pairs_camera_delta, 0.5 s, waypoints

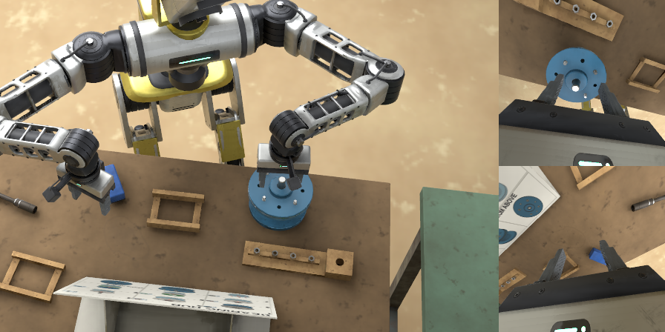R -340 76 1712, -6 53 85, -87 -44 22, 65. L 68 36 1782, -5 53 84, -100 -5 -3, 66. Base. Camera 2466, 6 -53 -84

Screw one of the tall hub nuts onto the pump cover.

R: position x=+0 y=+0 z=+0 | L: position x=-17 y=+37 z=-18 rotation rx=+1.4 ry=-11.7 rz=-18.2 grip=-19 | base forward=+0 left=+0 turn_left=+0.0
